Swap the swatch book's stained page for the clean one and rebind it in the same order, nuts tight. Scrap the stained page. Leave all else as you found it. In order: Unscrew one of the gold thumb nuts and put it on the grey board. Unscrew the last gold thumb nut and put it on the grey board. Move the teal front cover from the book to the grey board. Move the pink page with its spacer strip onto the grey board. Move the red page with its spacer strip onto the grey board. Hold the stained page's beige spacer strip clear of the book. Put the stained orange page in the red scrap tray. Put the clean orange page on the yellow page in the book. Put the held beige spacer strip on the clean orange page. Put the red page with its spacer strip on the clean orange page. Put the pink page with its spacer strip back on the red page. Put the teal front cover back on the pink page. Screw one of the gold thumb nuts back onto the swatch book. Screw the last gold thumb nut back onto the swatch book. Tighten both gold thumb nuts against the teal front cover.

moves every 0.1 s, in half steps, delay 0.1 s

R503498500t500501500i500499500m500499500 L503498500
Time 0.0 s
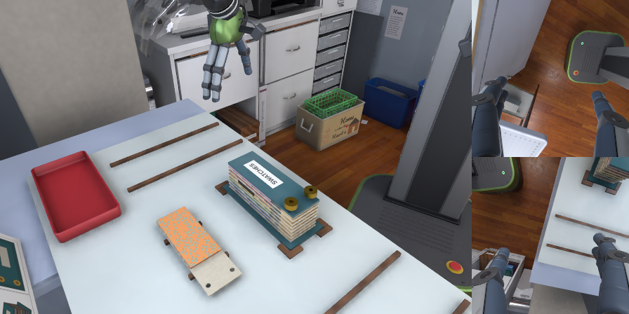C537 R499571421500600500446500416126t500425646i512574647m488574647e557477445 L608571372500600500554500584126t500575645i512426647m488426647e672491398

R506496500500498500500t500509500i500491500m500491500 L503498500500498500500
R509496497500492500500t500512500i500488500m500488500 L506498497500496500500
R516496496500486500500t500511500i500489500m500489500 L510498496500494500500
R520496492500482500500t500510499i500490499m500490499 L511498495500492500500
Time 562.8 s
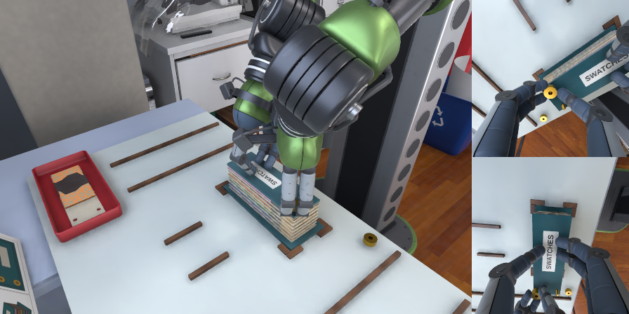C537 R510585365500600500569500572016t500483644i512516646m488516646e534495457 L521584341500600501507499600014t500519645i512487646m488488647e579495378

Lt500502500i500492500m500490500
Lm500493500
Li500497500m500497500
hold
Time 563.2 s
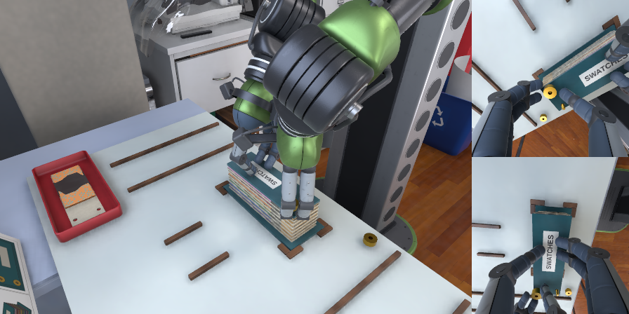C537 R510585365500600500569501572016t500483644i512516646m488516646e534495457 L521584341500600501507499600026t500522645i512479646m488479647e579495378

hold
hold
L501500501500464500500
L501500501499428499500t500500501
L503500500499402499500
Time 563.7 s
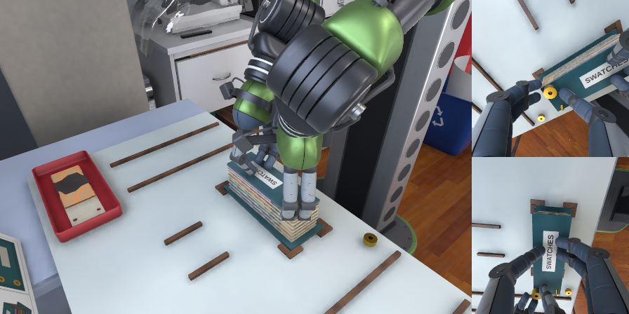C537 R510585365500600500569500572016t500483644i512516646m488516646e534495457 L521585341500600501496499600027t500522645i512478646m488478647e580496378

L501498501499396501500
L501498501499394501500
L500498503500394503500
L500498503499394501500
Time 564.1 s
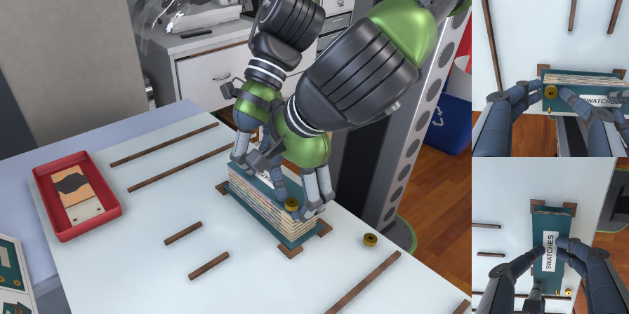C537 R510585365500600500569500572016t500483644i512516646m488516646e534495457 L522585341500600500437500577027t500522646i512478646m488478647e588499385

L500498503499396501500
L503498503499396501500
L503500503499396501500
L503500503499394501500
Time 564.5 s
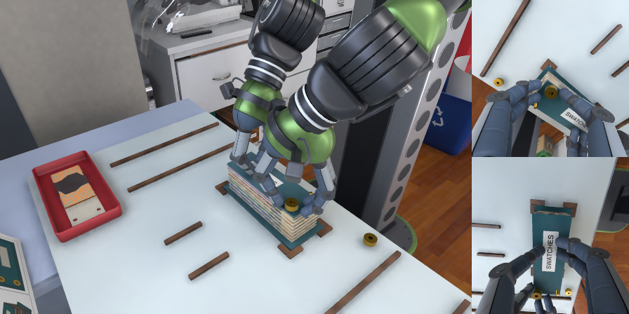C537 R510585365500600500569500572016t500483644i512516646m488516646e534495457 L522584341500600500403500523027t500522646i512478646m488478647e596501393

L500500503499400501500
L497498503499432501500
L497498503499466501500
L499498501
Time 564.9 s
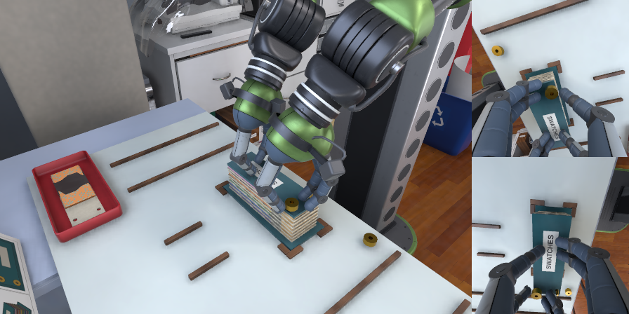C537 R510585365500600499569501572016t500483644i512516646m488516646e534495457 L522584341500600500404500471027t500522646i512478646m488478647e601501399

hold
hold
Lt500495500i500504500m500504500
Lt500494500i500505500m500505500
Lt500494500m500505500
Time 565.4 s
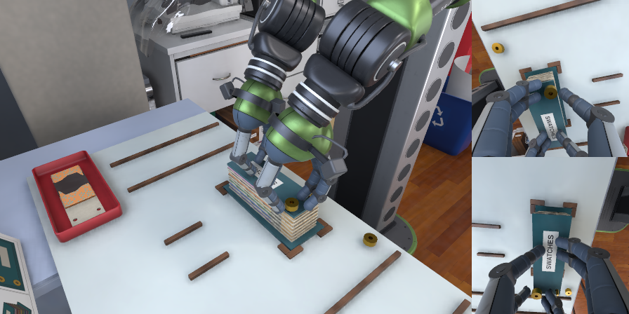C537 R510585365500600500569500572016t500483644i512516646m488516646e534495457 L522584341500600500405500469025t500521646i512479646m488479647e602501399

Lt500499499i500505500m500505500
Li500505500m500505500
Lt500500499i500505500m500505500
Li500505500m500505500
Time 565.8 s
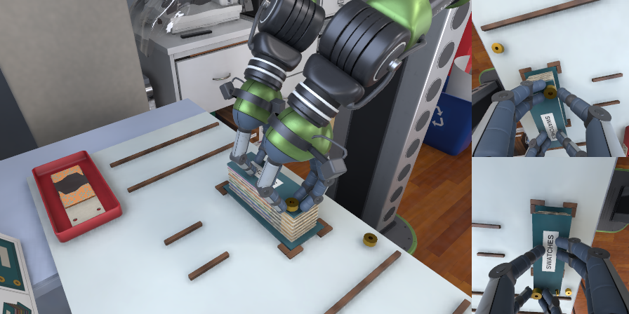C537 R510585365500600500569500572016t500483644i512516646m488516646e534495457 L522584341500600500405500469016t500519646i512485647m488485647e602501399

Li500505500m500505500
Li500505500m500505500
Li500501500m500501500
Lt500494498i500503498m500504498
Lt500489496i500506497m500508496
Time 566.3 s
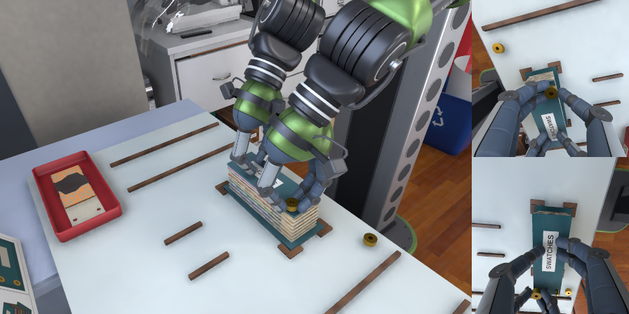C537 R510585365500600500569501572016t500483644i512516646m488516646e534495457 L522584341500600500405500469013t500519646i512490647m488489647e602501399

Lt500486495i500509496m500510495
hold
hold
Lm500510496
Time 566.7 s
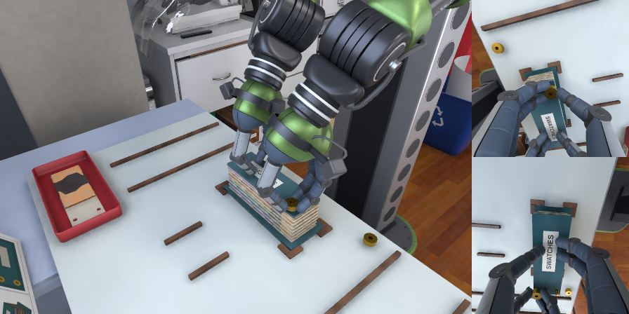C537 R510585365500600500569500572016t500483644i512516646m488516646e534495457 L522585341500600500405500469010t500517645i512491646m488490646e602501399

L501498501500506500500
L501498501500530500500
L501498501500560500500
L501498501500582500500
L501498501500590503500
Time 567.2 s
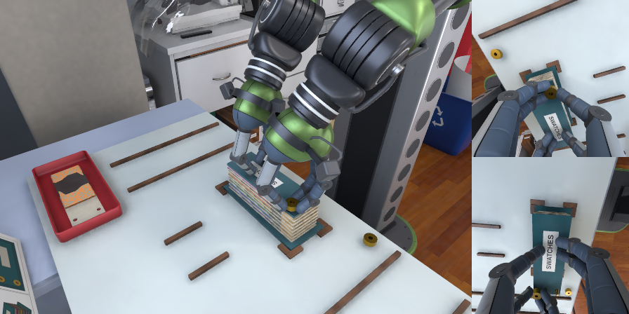C537 R510585365500600499569500572016t500483644i512516646m488516646e534495457 L522585341500600500401500484009t500517645i512491646m488490646e601501398

L501498501501592501500
L501498501501590501500
L501498501500590500500
L501498501500590500500
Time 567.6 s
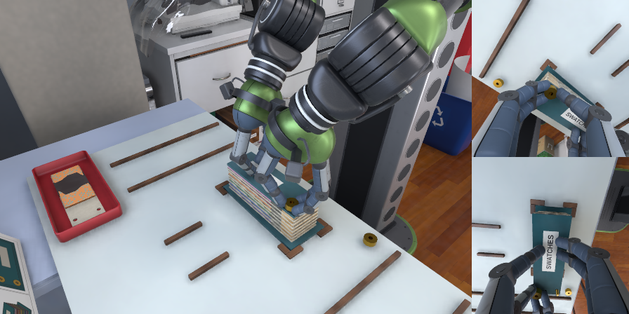C537 R510585365500600500569500572016t500483644i512516646m488516646e534495457 L522585341500600500408500539009t500517645i512491646m488490646e596500393

L501498501500592500500
L501498501501592499500
L501498501501590499500
L501498501501590499500
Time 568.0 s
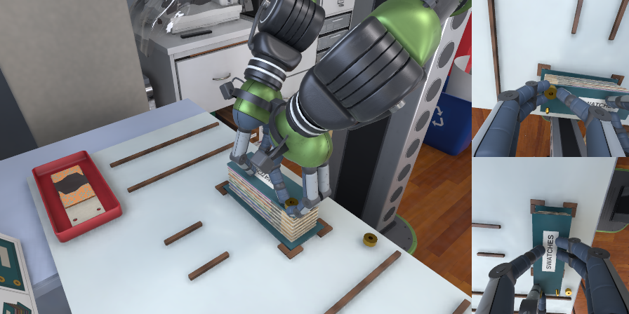C537 R510585365500600500569500572016t500483644i512516646m488516646e534495457 L521585341499600499443500582009t500517645i512491646m488490646e589499385

L503498503501590499500
L503496503501584499500
L503496503501558499500
hold
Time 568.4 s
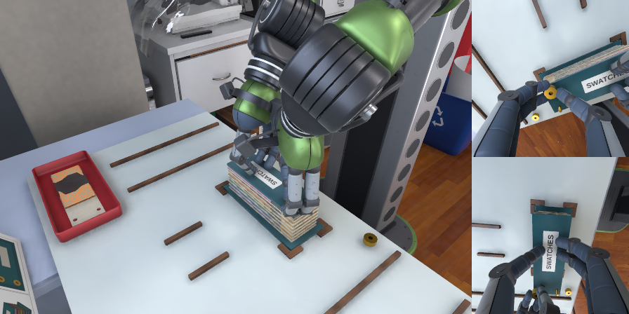C537 R510585365500600500569500572016t500483644i512516646m488516646e534495457 L521585341499600500494500600009t500517645i512491646m488490646e581496379

hold
L503498503499502499500
hold
hold
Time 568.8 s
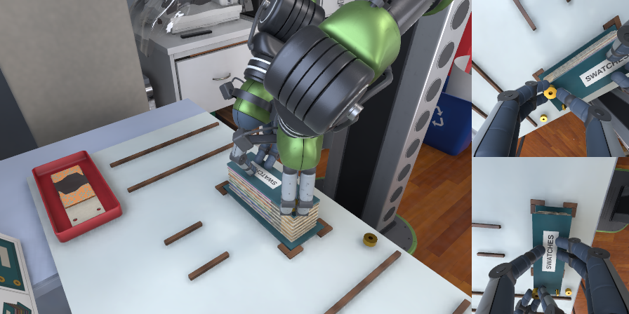C537 R510585365500600500569500572016t500483644i512516646m488516646e534495457 L521585341500600501507499600009t500516645i512490646m488490646e579495378

L501498501500500500500
hold
hold
hold
L501498501500500500500
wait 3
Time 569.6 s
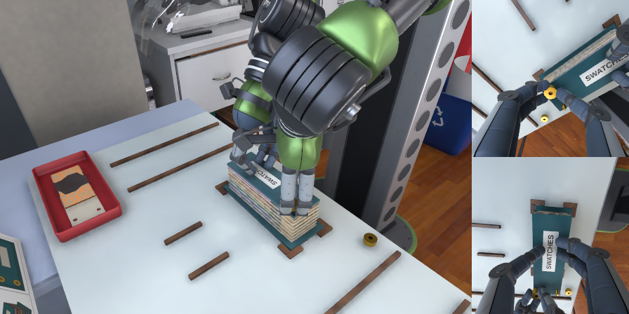C537 R510585365500600500569500572016t500483644i512516646m488516646e534495457 L521585341500600501508499600009t500517645i512490646m488490646e579495378

Lt500490496m500508496
Lt500495498i500504498m500504498
Lt500501500i500499500m500500501
Lt500502500i500498500m500499500
Lt500503500i500497500m500497500
Lt500503500i500496500m500496500
Lt500506500i500490500m500490500
Lt500503500i500490500
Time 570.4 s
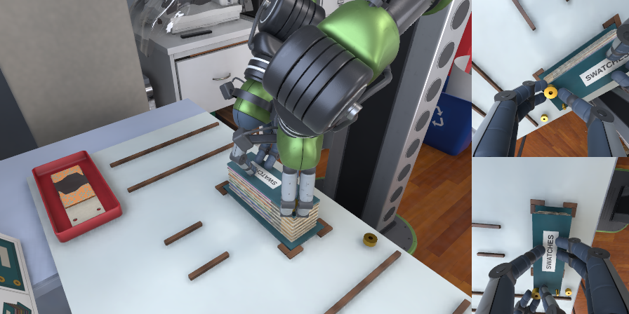C537 R510585365500600500569501572016t500483644i512516646m488516646e534495457 L521585341500600501508499600017t500521645i512486646m488486647e579495378

Lt500501500i500493500
Li500498500
hold
hold
L501498501500462500500
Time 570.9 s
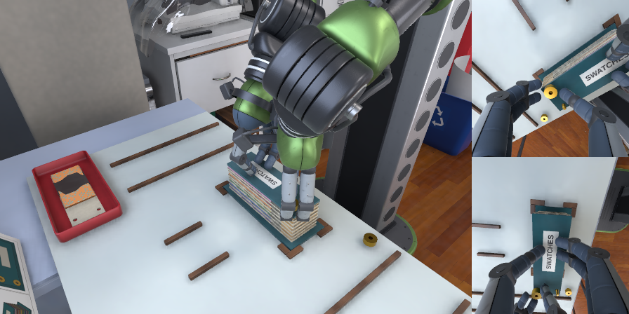C537 R510585365500600500569500572016t500483644i512516646m488516646e534495457 L521585341500600501508499600027t500523645i512478646m488479647e579495378

L501498501500424500500
L503500503500400500500
L501498501499396501500
L501498501499394501500
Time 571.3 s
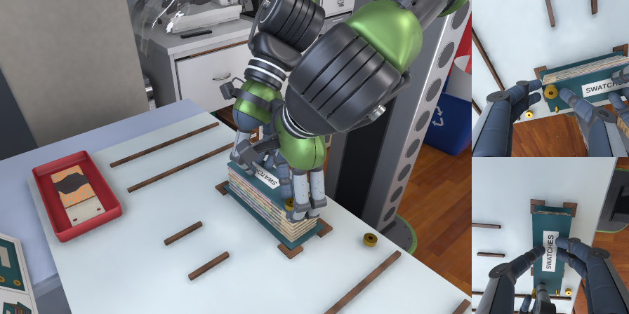C537 R510585365500600500569500572016t500483644i512516646m488516646e534495457 L522585341500600501465499594027t500523645i512479646m488478647e584497381

L501498501499394501500
L500500503500394500500
L500500503499396501500
L500500503499396501500
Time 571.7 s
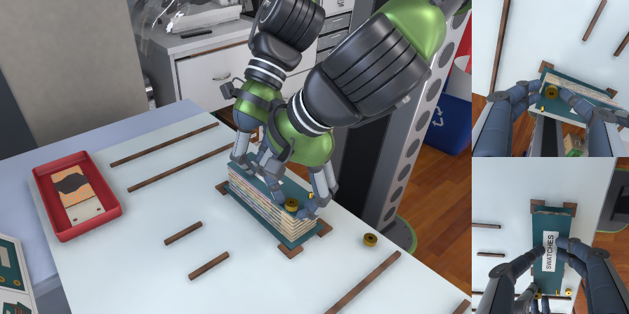C537 R510585365500600500569500572016t500483644i512516646m488516646e534495457 L522585341500600500415500553027t500523645i512479646m488478647e592500389

L500500503499396501500
L500498503499394501500
L501498501499400501500
L499498501499432501500
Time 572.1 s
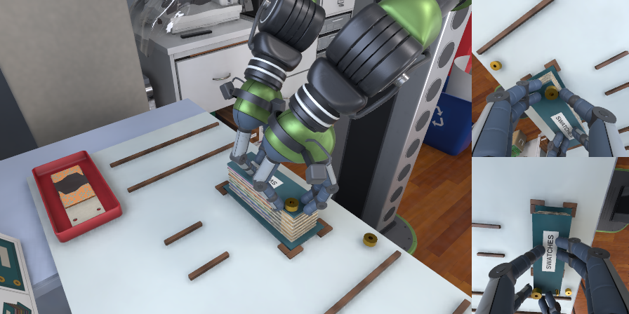C537 R510585365500600500569501572016t500483644i512516646m488516646e534495457 L522585341501600500400501491027t500523645i512479646m488478647e599501396

L497498503499466501500
L499498501
hold
hold
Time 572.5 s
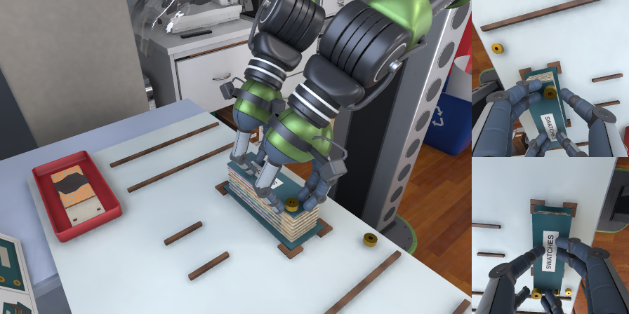C537 R510585365500600500569500572016t500483644i512516646m488516646e534495457 L522585341500600500405500469027t500523645i512479646m488478647e601501399

hold
Lt500497500i500504500m500504500
Lt500496500m500505500
Li500504500m500505500
Lt500496501i500505500m500505500
Lt500496500m500505500
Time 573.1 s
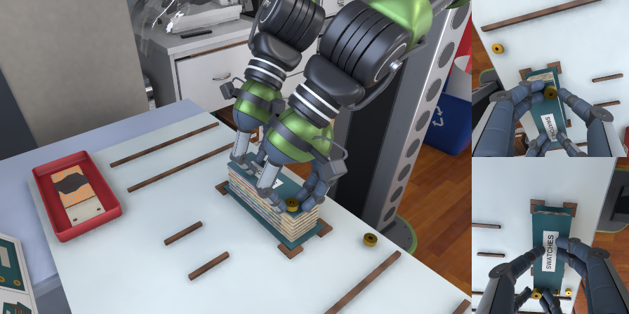C537 R510585365500600500569500572016t500483644i512516646m488516646e534495457 L522585341500600500405500469019t500519645i512482646m488483647e602501399

Lt500501500i500505500m500505500
Li500505500m500505500
Li500505500m500501500
Li500505500
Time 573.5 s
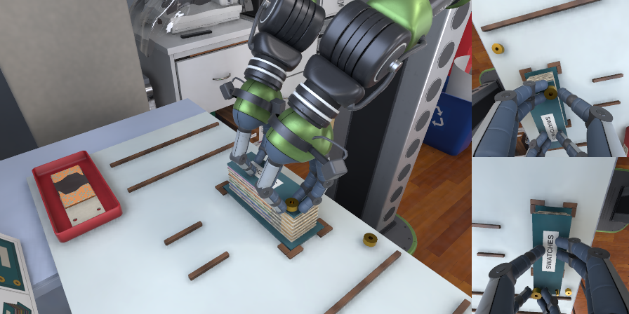C537 R510585365500600500569500572016t500483644i512516646m488516646e534495457 L522585341500600500405500469015t500520645i512488647m488487647e602501399

Li500505500m500499499
Lt500498499i500502499m500504498
Lt500494498i500504498m500507498
L500500503500504500500
L500500503500530500500t500494498i500505498
L500498503500560500500t500493498m500507498
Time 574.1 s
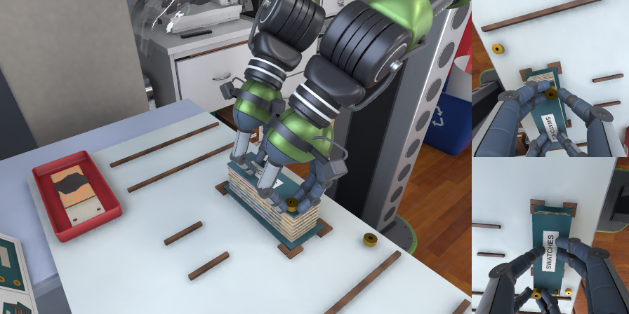C537 R510585365500600500569500572016t500483644i512516646m488516646e534495457 L522585341500600500405500470012t500519645i512491646m488488647e602501399

L500498503500582500500t500492497i500506497m500507497
L500498503500590503500
L500498503501592501500i500505498
L500498503501590501500m500506498
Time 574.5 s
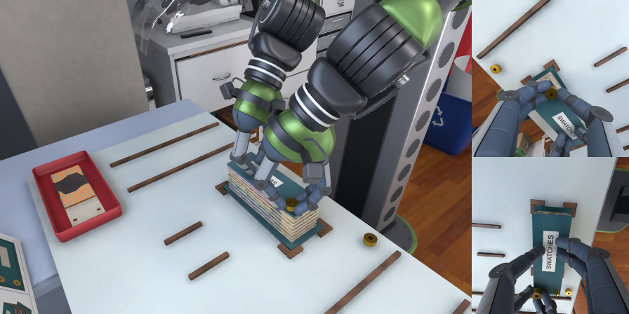C537 R510585365500600500569500572016t500483644i512516646m488516646e534495457 L522585341500600499401500512011t500519645i512492646m488489646e598501396

L500498503500590500500
L500498503500590500500
L501498501500590500500m500507498
L501498501501590499500t500493498
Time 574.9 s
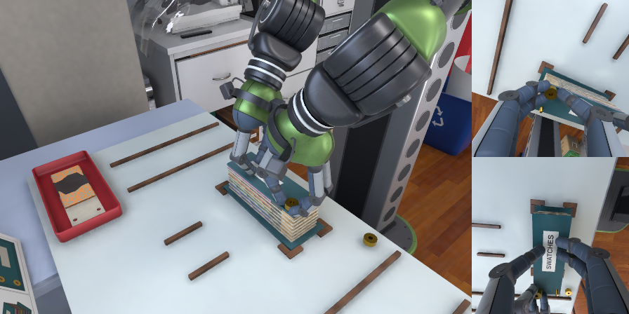C537 R510585365500600500569500572016t500483644i512516646m488516646e534495457 L521585341499600499422500563011t500518644i512491646m488489646e592500389

L503498503501590499500
L503498503501590499500t500492498m500507497
L500498503501590499500m500505498
L500498503501584499500
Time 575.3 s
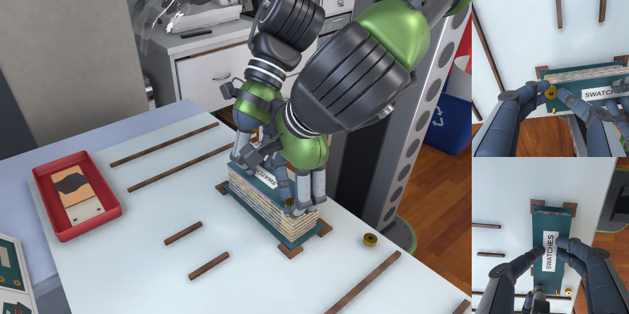C537 R510585365500600500569500572016t500483644i512516646m488516646e534495457 L522585341499600500467500594010t500518645i512491646m488491646e585497382

L500498503501558499500
L501498501500530500500
hold
Lt500494498
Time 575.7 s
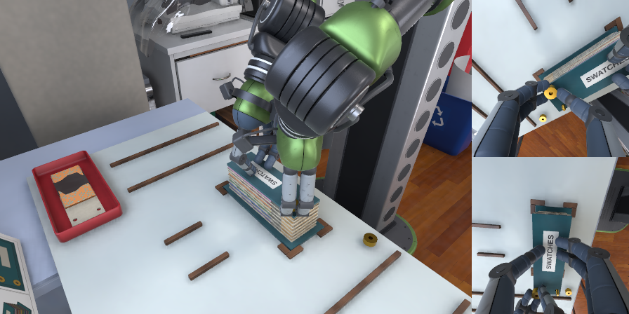C537 R510585365500600500569500572016t500483644i512516646m488516646e534495457 L521585341500600501506499600010t500517645i512490646m488490646e579495378

Lt500493497i500507497m500506497
Lt500492497i500508497m500507497
Lt500493498i500507498m500505498
Lt500498499i500502499m500502499
Lt500501500i500499500m500499500
Lt500502500i500497500m500497500
Lt500503500i500496500m500496500
Lt500504500i500496500m500495500
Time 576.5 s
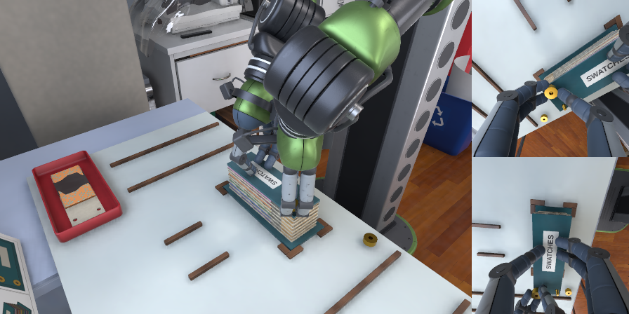C537 R510585365500600500569500572016t500483644i512516646m488516646e534495457 L521585341500600500507500600013t500519645i512489647m488489646e579495378

Lt500505500i500489499m500491500
L500498503t500502501i500491500
Lt500500501i500494500
hold
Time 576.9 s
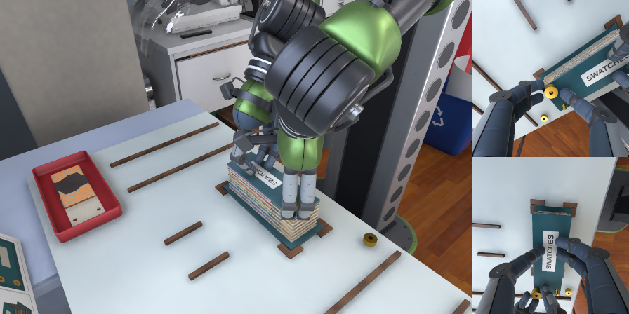C537 R510585365500600500569500572016t500483644i512516646m488516646e534495457 L522585341500600500507500600026t500524645i512480646m488481646e579495378

Lt500499500
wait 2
L501498501500464500500
L501498501500428500500
L501498501500402500500
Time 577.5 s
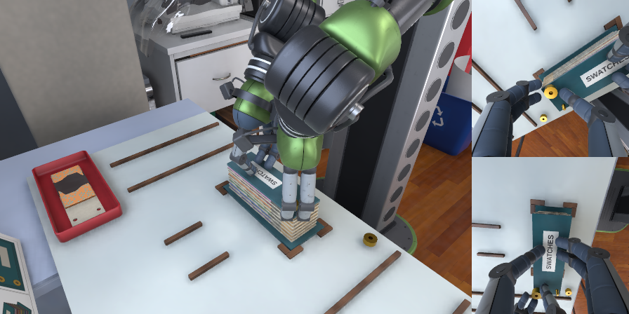C537 R510585365500600500569500572016t500483644i512516646m488516646e534495457 L521585341500600500502500600027t500523646i512479646m488479646e580496378

L501498501500396500500
L500498503500394500500
L500500503499394501500
L500500503499394501500
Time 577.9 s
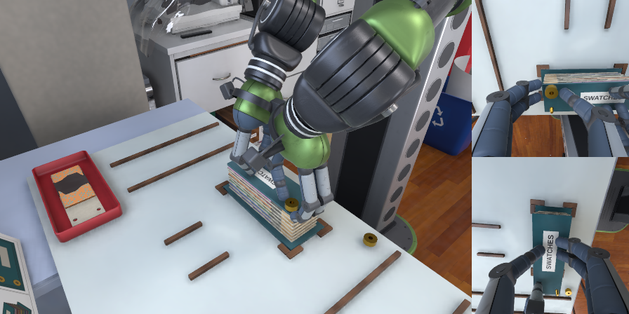C537 R510585365500600500569500572016t500483644i512516646m488516646e534495457 L522585341500600500443500582027t500523646i512479646m488479646e588499385

L501498501499396501500
L501498501499396501500
L501498504499396501500
L501500504499394501500
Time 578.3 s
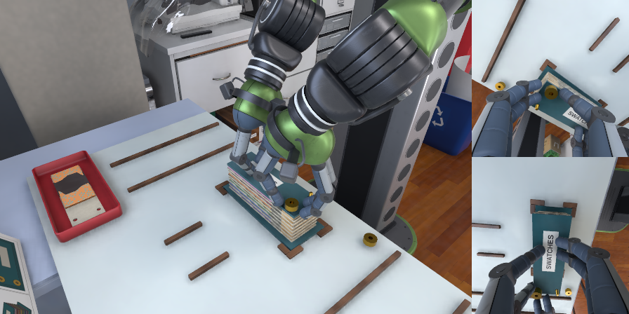C537 R510585365500600500569500572016t500483644i512516646m488516646e534495457 L522585341500600500405500531027t500523646i512479646m488479646e596501393

L500498503499400501500
L499498501499432501500
L497498503499466501500
hold
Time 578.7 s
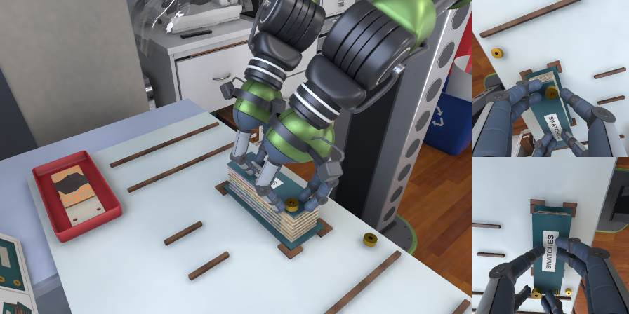C537 R510585365500600499569501572016t500483644i512516646m488516646e534495457 L522585341500600500404500473027t500523646i512479646m488479646e601501398

hold
hold
Lt500496500i500504500m500503500
Lt500495500m500504500
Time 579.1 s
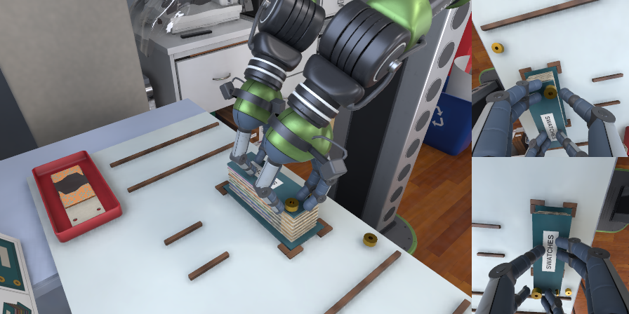C537 R510585365500600500569500572016t500483644i512516646m488516646e534495457 L522585341500600500405500469027t500523646i512479646m488479646e602501399

Lt500495500i500504500
Lt500495500i500504500m500504500
Lt500499500i500504501m500504501
Li500504500m500504500
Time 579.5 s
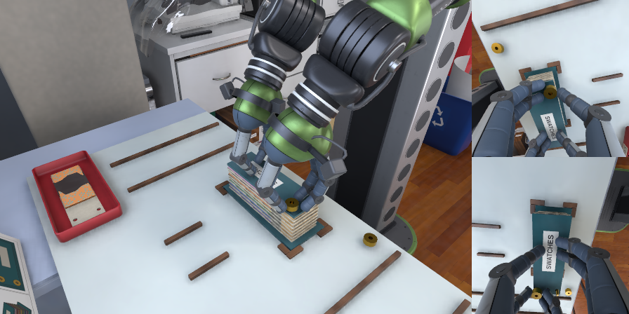C537 R510585365500600500569500572016t500483644i512516646m488516646e534495457 L522585341500600500405500469017t500518646i512483646m488484646e601501399

Lt500501499i500505500m500505500
Li500506500m500505500
Li500505500m500502500
Li500501500
Lt500494498i500503498m500504498
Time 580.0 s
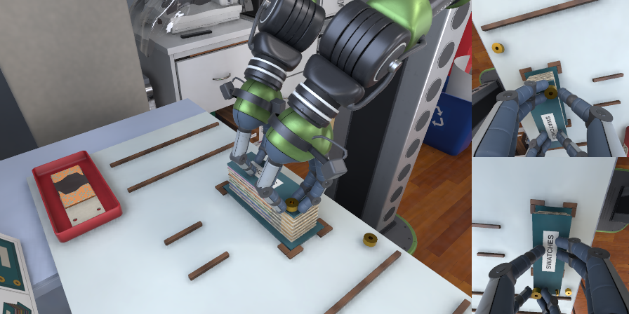C537 R510585365500600500569501572016t500483644i512516646m488516646e534495457 L522585341500600500405500469014t500520645i512489647m488487647e602501399

Lt500489497i500507497m500508497
L500498500499506501500t500486495i500510496m500510496
L501498501500530500500t500488495
L501498501500560500500m500511496
L500498503500582500500
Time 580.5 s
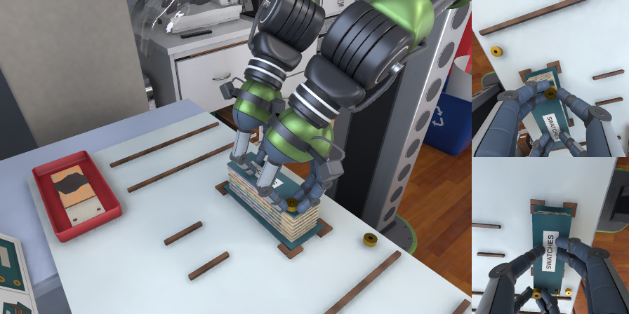C537 R510585365500600500569500572016t500483644i512516646m488516646e534495457 L522585341500600500402500479011t500517645i512490646m488489646e601501399

L500496503499590501500t500488496m500509496
L500496503501590501500
L500496500501590501500
L501498501501590501500
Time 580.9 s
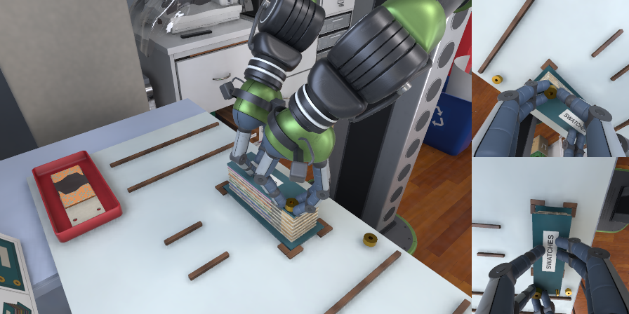C537 R510585365500600500569500572016t500483644i512516646m488516646e534495457 L522585341500600500405500532010t500517645i512490646m488490646e597501394

L501498501500590500500
L501498501500590500500
L501498501501590499500
L501498501501590499500
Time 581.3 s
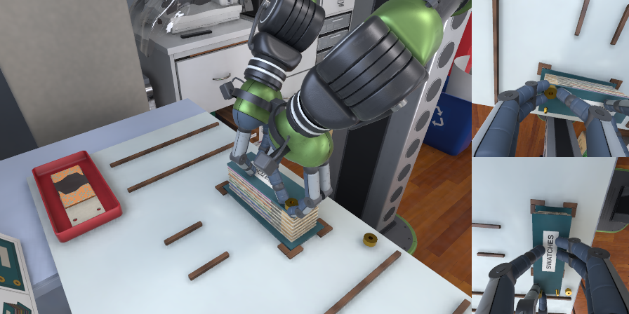C537 R510585365500600500569500572016t500483644i512516646m488516646e534495457 L522585341499600500437500577010t500517645i512490646m488490646e591499387

L501498501501590499500
L501498501500590500500
L501498501500586500500
L501496501501560499500
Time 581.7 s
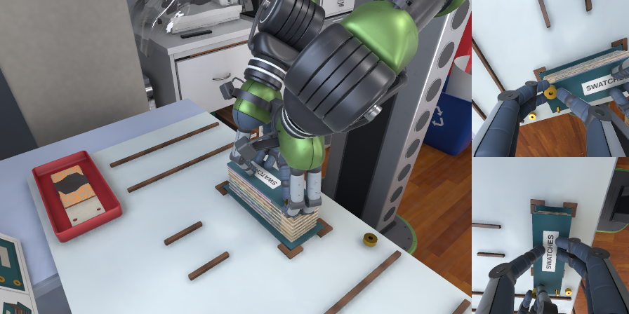C537 R510585365500600500569500572016t500483644i512516646m488516646e534495457 L521585341499600500487500599010t500517645i512490646m488490646e583497380

hold
hold
hold
hold
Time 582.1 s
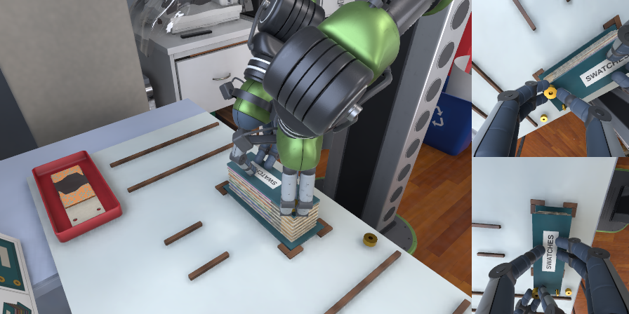C537 R510585365500600500569500572016t500483644i512516646m488516646e534495457 L521585341500600501507499600010t500517645i512490647m488490646e579495378

Lt500494498i500505498m500504499
Lt500501500i500501500m500501500
Lt500501500i500499500m500499500
Lt500502500i500497500m500497500
Lt500503500i500496500m500496500
Lt500506500i500490500m500491500
L500500503
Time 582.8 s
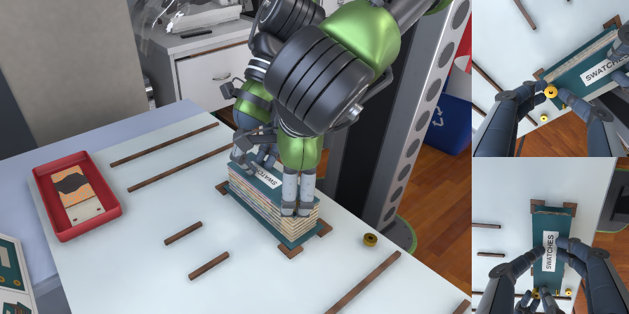C537 R510585365500600500569501572016t500483644i512516646m488516646e534495457 L522584341500600501507499600017t500521645i512486647m488486646e579495378

Lt500501500m500494500
hold
hold
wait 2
L501498501499464501500
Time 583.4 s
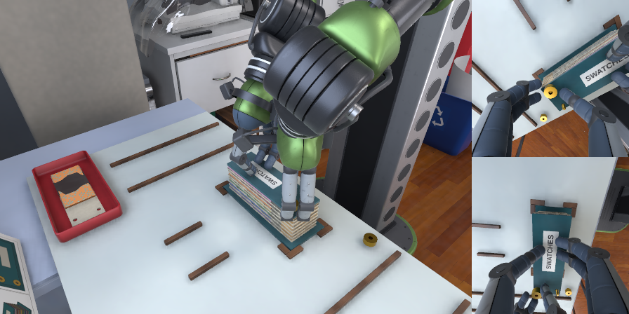C537 R510585365500600500569500572016t500483644i512516646m488516646e534495457 L522585341500600501507499600027t500523645i512478647m488479646e579495378

L501498501499428501500
L501500501500402500500
L501498501500396500500
L501498501500394500500
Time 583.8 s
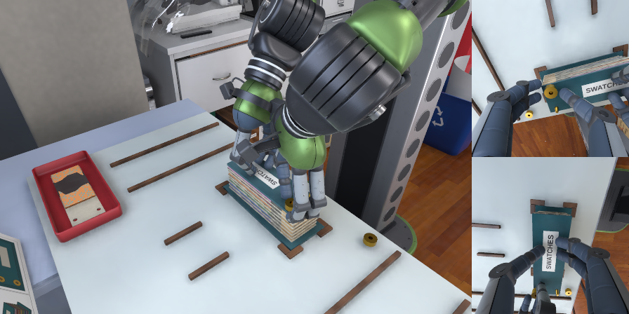C537 R510585365500600500569500572016t500483644i512516646m488516646e534495457 L522585341500600500465499594027t500523645i512478647m488479646e584497381

L501498501499394501500
L500498503499396501500
L500500503499396501500
L500500503499396501500
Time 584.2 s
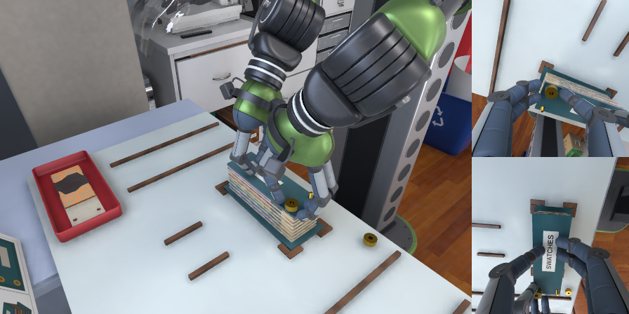C537 R510585365500600500569500572016t500483644i512516646m488516646e534495457 L522585341500600500415500553027t500523645i512478647m488479646e592500389

L503500503499394501500
L503498503499394501500
L500498503499400501500
L497498503499432501500
